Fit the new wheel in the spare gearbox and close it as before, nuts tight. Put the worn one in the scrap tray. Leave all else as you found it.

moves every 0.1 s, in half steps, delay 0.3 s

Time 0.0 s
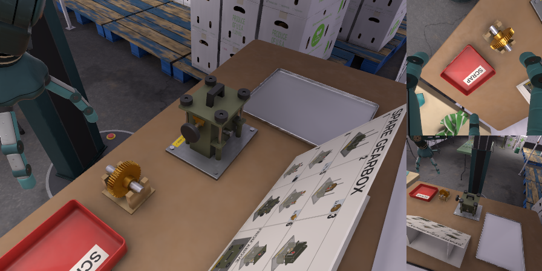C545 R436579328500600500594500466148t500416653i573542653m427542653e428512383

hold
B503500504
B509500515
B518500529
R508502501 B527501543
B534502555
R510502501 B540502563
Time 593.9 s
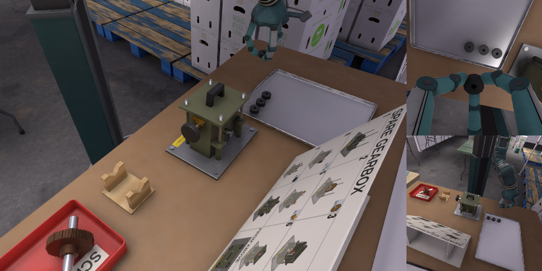C545 R541598434500600500422501438024t500479651i517510650m483510651e469551454

R432476449500510500500i474482482m527482481
R434478451500510502500i474482481m527482480
R436484451500510502500t500525486i474482481m527482480
R440490449500510502500i474482481m527482480
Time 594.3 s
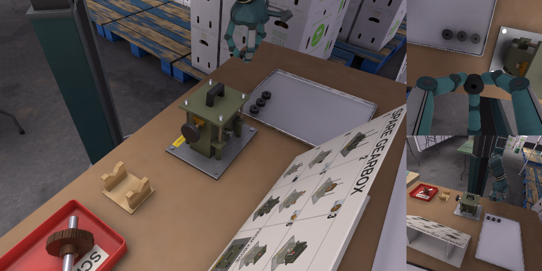C545 R525593423501600500417501445024t500479651i517510651m483510651e461553455

R446494446i474482481m527482480
R451498444498504502500i474482481m527481480
R455498441498504502500i474482481m527481480
R457498439500506502500i474482481m527481480
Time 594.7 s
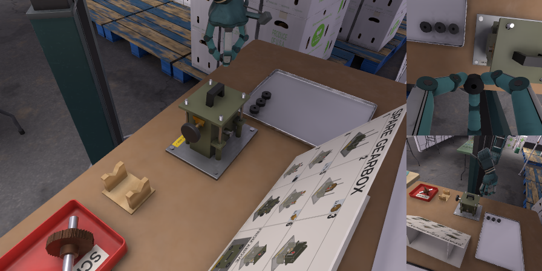C545 R511591412501600500413501450024t500479651i517510651m483510651e457553453

R457500439i474482481m527481480
R457502439500504500500i474481481m527481480
R460502445498504500500i474481481m527481480
R464500453498504502500i474481481m527481480
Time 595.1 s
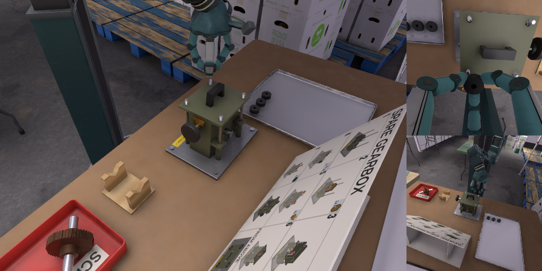C545 R502591399500600500412500453024t500479651i517510651m483510651e457552446

R471500462i474481481m527481480
R478502472500500500500i474481481m527481480
R482504475i474481482m527481481
R486504481i474481482m527481481
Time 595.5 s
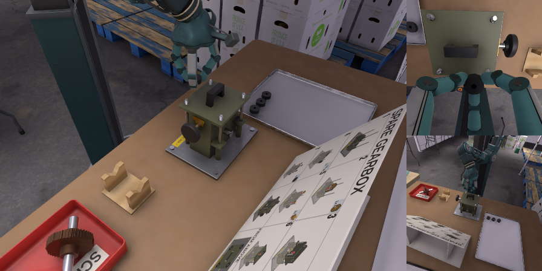C545 R494591388500600500410500456023t500479651i517510651m483510651e456550440

R493502490i474481481m526481480
R498500498i474481481m526481480
Ri474481482m526481481
Ri474481482m526481481
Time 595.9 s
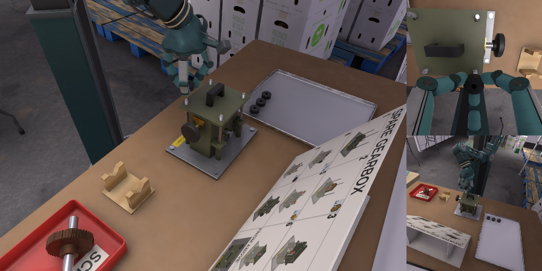C545 R491592384500600500411500455023t500479651i517510651m483510651e455549437

R500502500i474481482m526481481
R498508500i474481482m526481481
R496514502i474481482m526481481
R494514502i475481482m526481481
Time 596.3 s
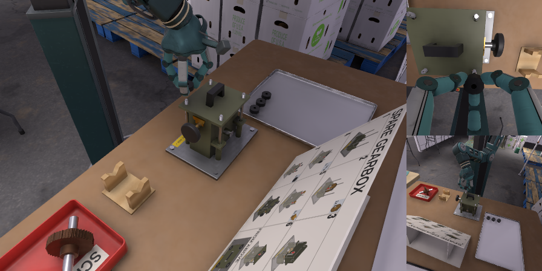C545 R491592384500600500411500455023t500479651i517510651m483510651e455549437

R496514502i475481482m526481481
R498512500i475480482m526481481
R500510500t500526486i475480482m526481481
R500510500i475480482m526481481
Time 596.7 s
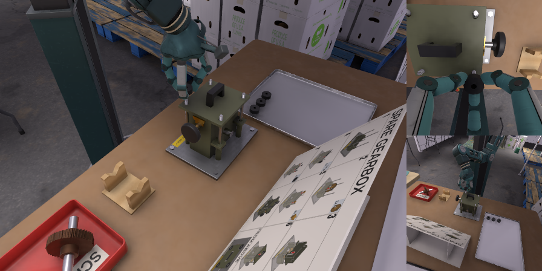C545 R490595384500600500411500455023t500479651i517510651m483510651e455550438

R500510500i475480482m526480481
Rt500525486i475480482m526480481
Ri475480482m526480481
Ri475480482m526480481
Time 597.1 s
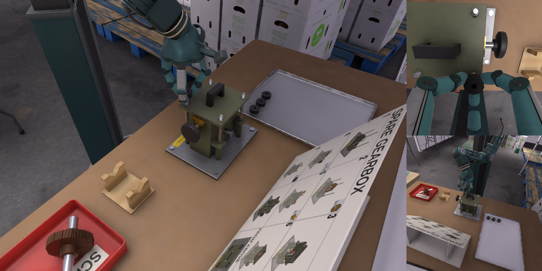C545 R490597384500600500411500455023t500480651i517510651m483510651e455550439

Rt500526486i475480482m526480481
Ri475480482m526480481
R502502500i475480482m526480481
R502506500t500525486i475480482m526480481
R500506500i475480482m525480481
R500506500i475480482m525480481
R500508502t500526486i475480482m525480482
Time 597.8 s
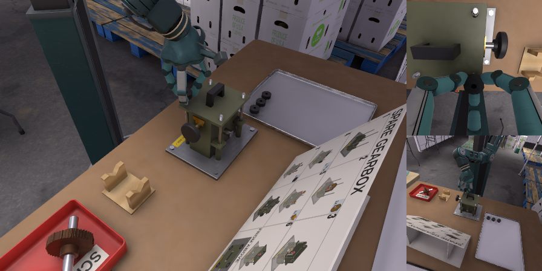C545 R490598384500600500411500455023t500479651i517510651m483510651e455550439

R500506502i475480482m525480482
R500506502i475480482m525480481
R500506500i475480482m525480481
R500506500i475480482m525480481
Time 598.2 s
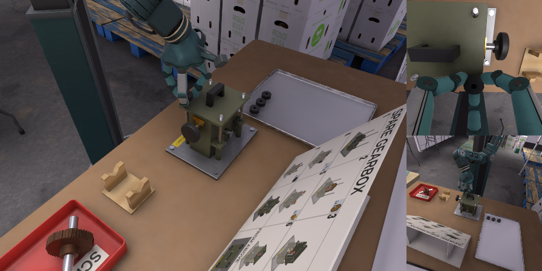C545 R490599384500600500411500455023t500479651i517510651m483510651e455550439

R500504500i475480482m525480482
R500502500i475480482m525480482
Ri475480482m525480482
Rt500525486i475480482m525480481
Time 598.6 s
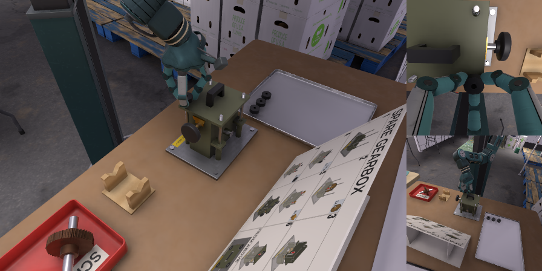C545 R490601384500600500411500455024t500480651i517510651m483510651e454550439

Ri475480482m525480482
R500500500500504500500t500526486i475480482m525480482
R500502500500510500500i475480482m525480482
R500504500500524500500t500525486i476480482m525480482
R500504500500546500500i476480482m525480481
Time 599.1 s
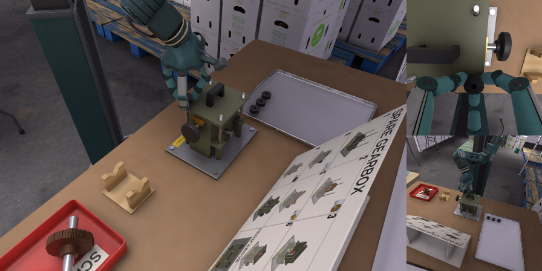C545 R490601384500600500410500456024t500480651i517510651m483510651e454550439

R500504500500560502500i476480482m525480481
R500504500500566502500i476480482m525480482
R500504500498568500500i476480482m525480482
R500504500498570500500i476480482m525480482
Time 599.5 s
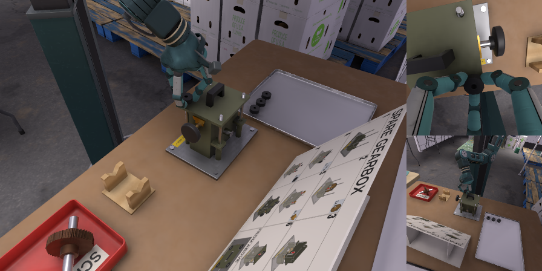C545 R490601384500600500401500486024t500479651i517510651m483510651e453552444

R500504500500570500500i476480482m525480482
R500504498500568500500i476480482m525480482
R500504498500568500500i476480482m525480482
R500504500498568500500i476480482m525480482
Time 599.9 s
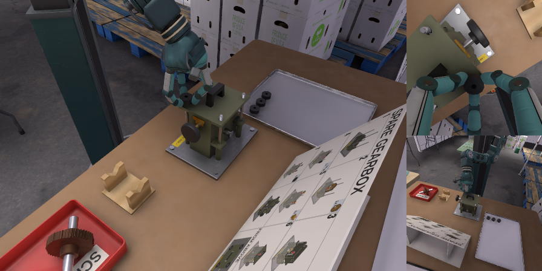C545 R490601384500600500407500537023t500480651i517510651m483510651e451553452

R500504500498558502500i476480482m525480481
R500504498500532502500i476480482m524480482
R500504498500510500500i476480482m524480482
Rt500526486i476480483m524480482
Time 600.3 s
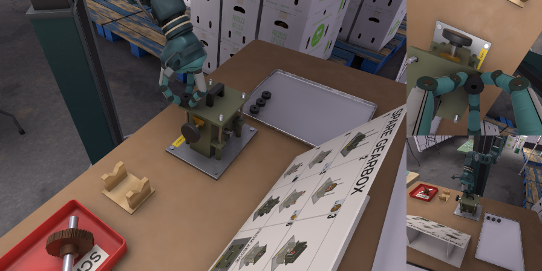C545 R490601384500600500435500576023t500480651i517510651m483510651e451554457

Ri476480483m524480482
Rt500516493i485488491m516487491
Rt500503499i497498499m503498499
Rt500499500i501500500m499500500
Rt500499500i501501500
Rt500498500i501501500m499501500
Rt500498500i502501500m499501500
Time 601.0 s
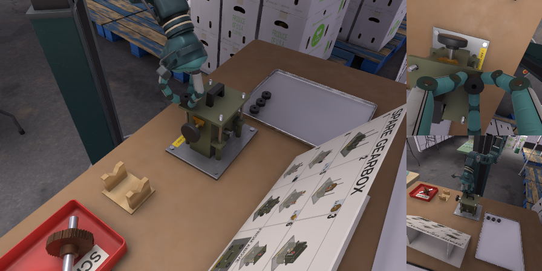C545 R490601384501600499438501578026t500478652i519511651m481511652e451554457

Rt500493500i506504500m494504500
Rt500493500i507504501m492504500
hold
Rm497502501
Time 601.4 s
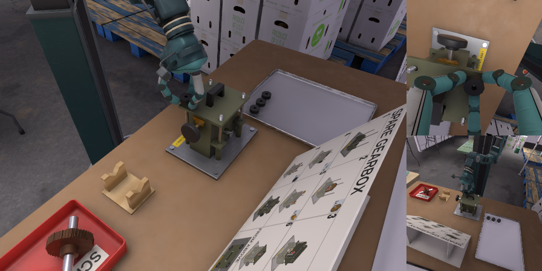C545 R490601384500600500438500578033t500475652i521512651m479512652e451554457

R500494500500494500500t500499501
R500484500500484500500
R500480500500466500500
R500488500500438500500
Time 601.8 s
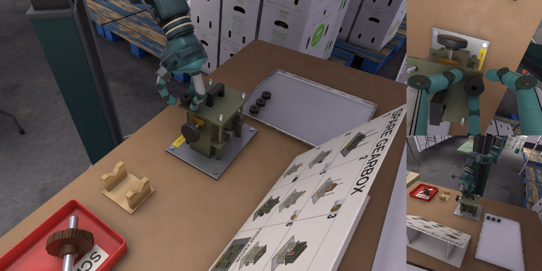C545 R490601384500600500436500577045t500469652i527515652m472516652e451554457

R500496498500418502500
R500498498500410500500
R500500498502408500500
R500500498502410500500
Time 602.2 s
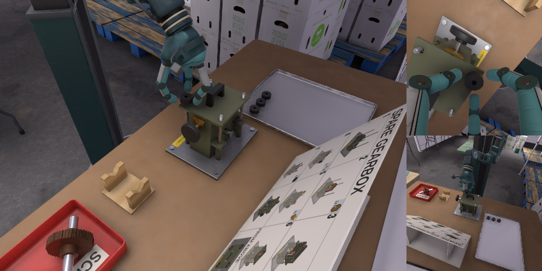C545 R490598384500600500410500544046t500469653i527515652m473516653e451554453

R500500498500410500500
R500500500500410500500
R500502500500420500500
R500510500502444500500
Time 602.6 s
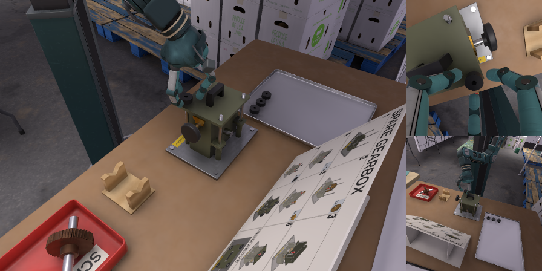C545 R490598384500600500403500475046t500469653i527515652m473516653e454551442

R500514500502468500500
R500508500
hold
hold
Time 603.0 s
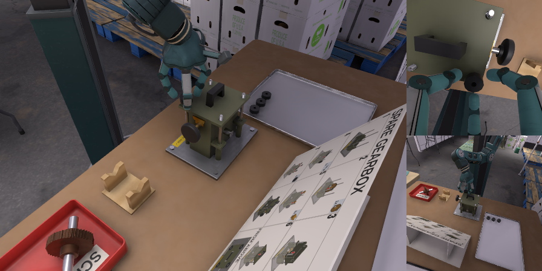C545 R490600384500600500423500436046t500469653i527515652m473516653e456548436

Rt500505500i497498501m504498500
Rt500511500i492495501m509495500
Rt500512500i490494500m511494500
Rt500506498i493496497m507496497
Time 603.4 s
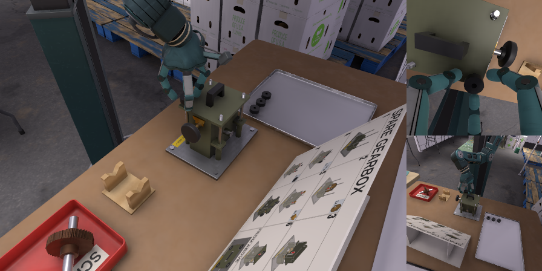C545 R490600384500600500424500435044t500470653i526515652m473515653e456548435

Rt500514494i483490491m517490491
Rt500522488i475485483m526485483
R500500500500506500500t500525486i471483480m529483480
R500500500500520500500m529483480
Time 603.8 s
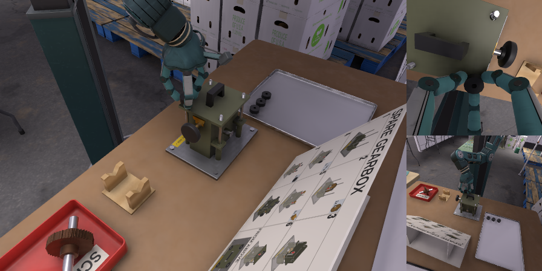C545 R490600384500600500424500435026t500479652i518511652m481511652e456548435

R500500500500538500500t500525486
R500500500498558500500
R500500500498572500500
R500500500500576500500
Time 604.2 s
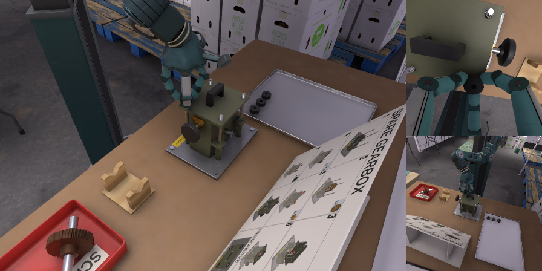C545 R490601384500600500415500448024t500480652i517510651m482510651e455549438

R500500500500576500500
R500500500500576500500
R500500500498576500500
R500500500498576500500
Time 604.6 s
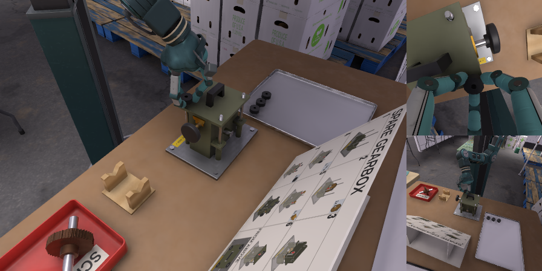C545 R490601384500600500400500502024t500480652i517510651m482510651e452552447

R500500500500576500500
R500500500500576500500
R500500500500564500500
R502500500498534500500
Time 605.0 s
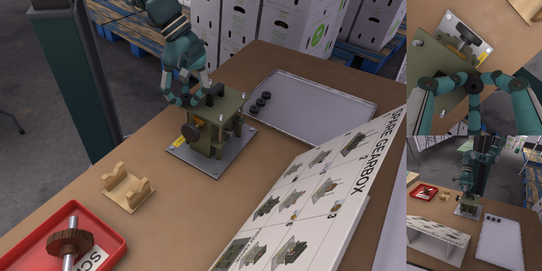C545 R490601384500600500418500557024t500480652i517510651m482510651e451554454

Ri473483481m528482480
Ri473483481m528482480
Ri473483481m528482480
Rt500516492i483489490m518489489
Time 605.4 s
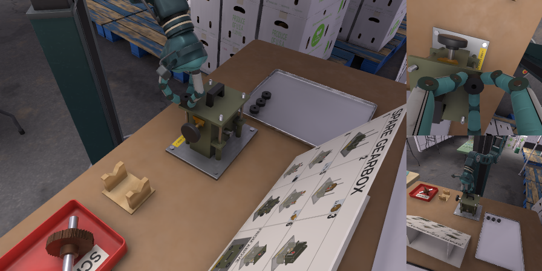C545 R490601384500600499438501578024t500480652i517510651m482510651e451554457

Rt500503499i497498499m503498499
Rt500499500i501500500m499500500
Rt500499500m499501500
Rt500498500i501501500m499501500
Rt500498500i501501500m499501500
Rt500492500i507504500m494504500
R500500500i508505500m492505500
Rt500494500m494504500
Ri503502501
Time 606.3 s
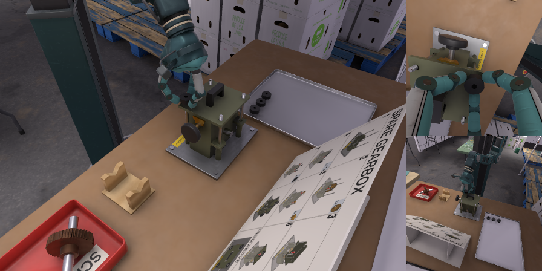C545 R490601384500600499438501578031t500476652i520512652m479512652e451554457

R498496500502496500500m500500501
R500488500502486500500
R500484500500466500500
R500490500500438500500
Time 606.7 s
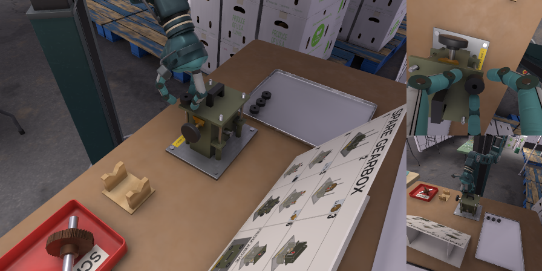C545 R490601384500600500437501578046t500469652i528516652m473516652e451554457

R500498500500418500500
R500500498500410500500
R500500498500408500500
R500500498500408500500
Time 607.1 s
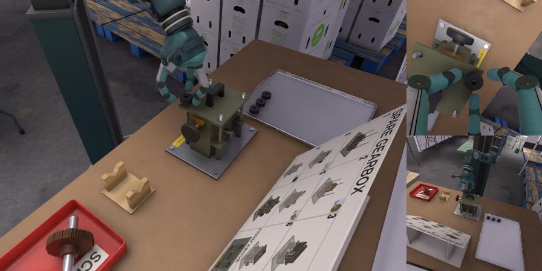C545 R490598384500600500414500552046t500469652i528516653m473516653e451554453

R500500498500408500500
R500500498500410500500
R500502500502420500500
R500510500502444500500
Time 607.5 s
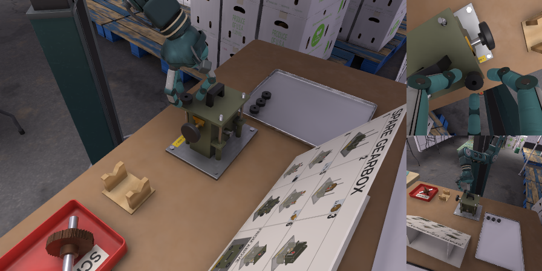C545 R490598384500600499401500484046t500469652i528516653m473516653e453551443

R500514500500470502500
R500508500500488502500
R500502500
hold
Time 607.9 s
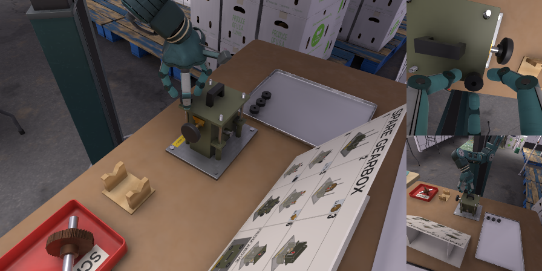C545 R490600384500600500422500437046t500469652i528516653m473516653e456548436

hold
Rt500504500i496498500m504497500
Rt500510500i491495500m509495500
Rt500512500i489494500m510494500
Rt500505498i493496497m507496497
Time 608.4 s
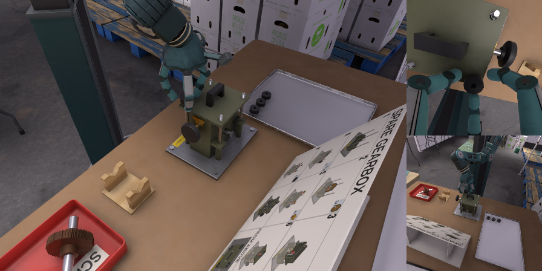C545 R490600384500600500424500435046t500469652i527516653m473515653e456548435

Rt500513494i483490491m518490491
Rt500521488i474485482m527484481
R500498500500506500500t500525487i471483480m531482479
R500498500500520500500m529483479
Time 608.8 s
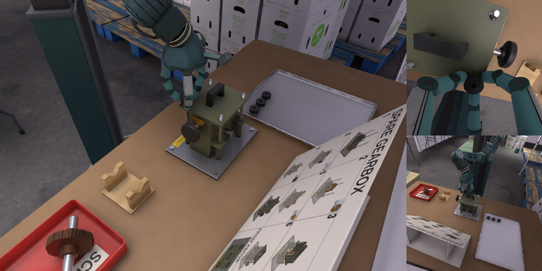C545 R490600384500600500424500435027t500478652i519511652m481511652e456548435

R500498500500538498500i473484481
R500500500500558498500
R502500500500570500500m529483480
R502500500498576500500
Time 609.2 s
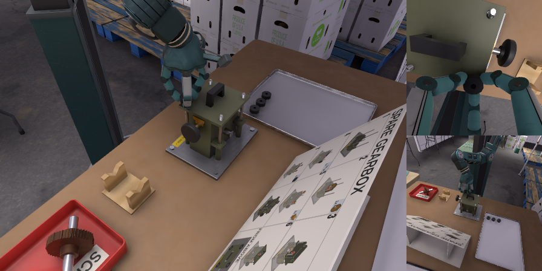C545 R490601384500600500417500444024t500479651i517510651m483510651e455549438

R502500500498576500500
R502498500498576500500
R502498500500576500500
R502498500500576500500
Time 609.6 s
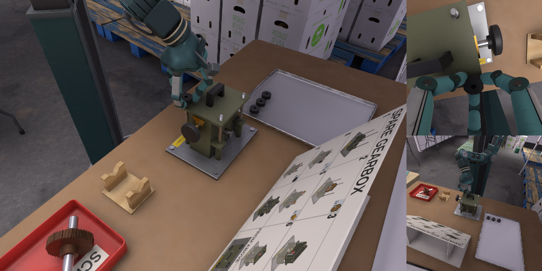C545 R490601384500600500400500494024t500479651i517510651m483510651e452552447

R502498500498576500500
R502498500498576500500
R502498498498564500500t500524487i473483482m528482480
R502498498498534500500i473483482m528482480
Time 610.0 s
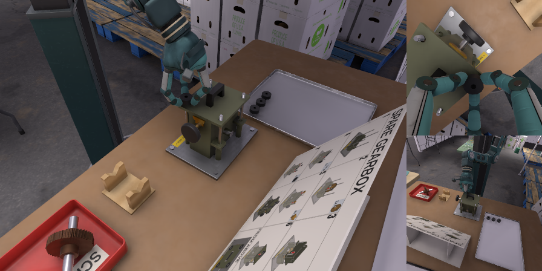C545 R490601384500600501414500550023t500479651i517510651m483510651e451554455

Ri473483482m528482480
Ri473483482m528482480
Ri473483482m528482480
Rt500515493i483489490m518488489
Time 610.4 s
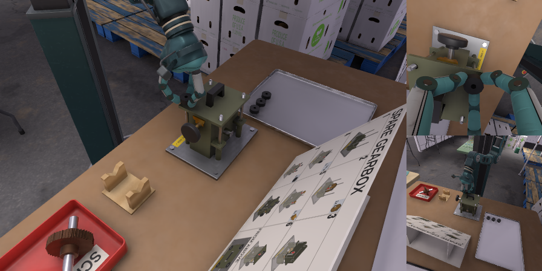C545 R490601384501600500438501578023t500479651i517510651m483510651e451554457

Rt500503499i497498499m503498499
Rt500499500i501500500m499500500
Rt500498500i501501500m499501500
Ri501501499m499500499
Rt500498499i501501499m499501499
Rt500493500i506504500m494503500
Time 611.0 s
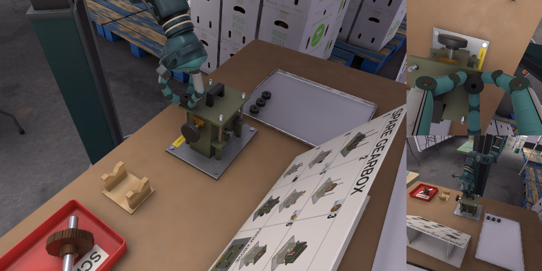C545 R490600384501600499438501578028t500477652i519511652m480511652e451554457

Rt500493501i508504501m493504500
hold
Ri503502501
R500496502502496500500t500499500
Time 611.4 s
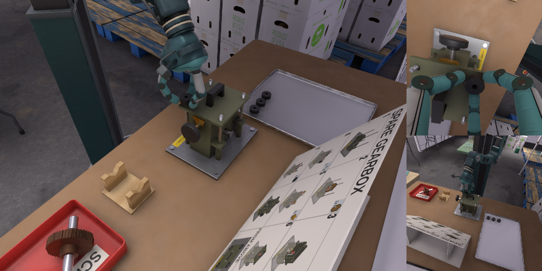C545 R490600384500600499438501578040t500472651i524514652m476514652e451554457

R500488502502486500500t500499500
R500484500500466500500m500500501
R500492500500438502500
R498498500500418502500
